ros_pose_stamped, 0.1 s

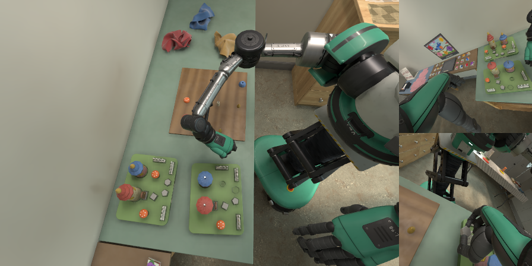R 506 -149 102, 0 -1 -100, -74 67 -1, 9, tips 18 30 107, 18 63 108, 6 45 63, -10 42 56, -22 42 51. L 439 152 361, 0 0 -100, -100 0 0, 96, tips 15 12 123, 21 -106 124, 4 -106 125, -13 -107 122, -28 -104 102. Base. Camera 655 30 797, -12 -37 -92, -92 39 -3
right_pose: {position: {x: 0.5062, y: -0.1488, z: 0.1019}, orientation: {x: 0.405, y: -0.914, z: 0.004, w: 0.001}}
right_gripper: {position: 0.0092}
right_thumb: {thumb_x: 0.0177, thumb_y: 0.0297, thumb_z: 0.1065}
right_index: {index_x: 0.0177, index_y: 0.0630, index_z: 0.1078}
right_middle: {middle_x: 0.0063, middle_y: 0.0447, middle_z: 0.0631}
right_ring: {ring_x: -0.0103, ring_y: 0.0420, ring_z: 0.0560}
right_little: {little_x: -0.0219, little_y: 0.0418, little_z: 0.0510}
left_pose: {position: {x: 0.4388, y: 0.1525, z: 0.3614}, orientation: {x: 0.707, y: -0.707, z: 0.000, w: 0.000}}
left_gripper: {position: 0.0960}
left_thumb: {thumb_x: 0.0151, thumb_y: 0.0120, thumb_z: 0.1231}
left_index: {index_x: 0.0211, index_y: -0.1057, index_z: 0.1242}
left_middle: {middle_x: 0.0040, middle_y: -0.1062, middle_z: 0.1253}
left_ring: {ring_x: -0.0125, ring_y: -0.1069, ring_z: 0.1215}
left_little: {little_x: -0.0281, little_y: -0.1044, little_z: 0.1022}
base: {forward: 0.0000, left: 0.0000, turn_left: 0.000}

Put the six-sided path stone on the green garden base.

right_pose: {position: {x: 0.5092, y: -0.0929, z: 0.0985}, orientation: {x: 0.453, y: -0.892, z: 0.003, w: -0.003}}
right_gripper: {position: 0.0000}
right_thumb: {thumb_x: 0.0178, thumb_y: 0.0353, thumb_z: 0.1041}
right_index: {index_x: 0.0188, index_y: 0.0559, index_z: 0.1045}
right_middle: {middle_x: 0.0063, middle_y: 0.0448, middle_z: 0.0631}
right_ring: {ring_x: -0.0102, ring_y: 0.0434, ring_z: 0.0553}
right_little: {little_x: -0.0215, little_y: 0.0418, little_z: 0.0509}
left_pose: {position: {x: 0.4385, y: 0.1527, z: 0.3610}, orientation: {x: 0.707, y: -0.707, z: 0.000, w: 0.000}}
base: {forward: 0.0000, left: 0.0001, turn_left: 0.000}
